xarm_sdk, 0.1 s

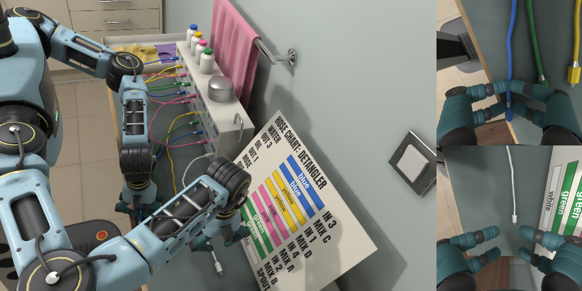R 417 -384 910, 0 0 -100, 100 0 0, 24, tips 19 -20 109, 19 20 109, -19 20 109, -19 -20 109. L 284 -181 799, 1 4 -100, 95 -32 0, 0, tips 19 6 110, 19 -8 110, -19 -13 108, -19 12 108. Base. Camera 224 -723 1590, 31 65 -69, 93 -34 10
right.set_servo_cartesian([416.6, -383.8, 910.4, 179.9, 0.0, 89.9])
right.set_gripper_position(183)
right.move_thumb(18.6, -20.0, 109.0)
right.move_index(18.6, 20.3, 109.3)
right.move_middle(-18.6, 20.3, 108.9)
right.move_ring(-18.6, -20.3, 109.3)
left.set_servo_cartesian([283.8, -180.7, 799.4, -179.9, -2.3, 71.3])
left.set_gripper_position(0)
left.move_thumb(18.6, 6.3, 109.7)
left.move_index(18.6, -7.7, 109.7)
left.move_middle(-18.6, -12.7, 108.4)
left.move_ring(-18.6, 11.9, 108.4)
base.move(0.0, 0.0, 0.0)

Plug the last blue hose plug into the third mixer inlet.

right.set_servo_cartesian([416.6, -383.7, 910.4, 179.9, 0.1, 89.9])
right.move_thumb(18.6, -20.4, 109.0)
right.move_index(18.6, 20.8, 108.8)
right.move_middle(-18.6, 20.6, 108.8)
right.move_ring(-18.6, -20.9, 108.6)
left.set_servo_cartesian([285.3, -177.0, 812.9, -179.8, -2.3, 72.3])
left.move_thumb(18.6, 0.6, 105.8)
left.move_index(18.6, 0.6, 103.7)
left.move_middle(-18.6, -6.5, 104.3)
left.move_ring(-18.6, 5.5, 104.1)
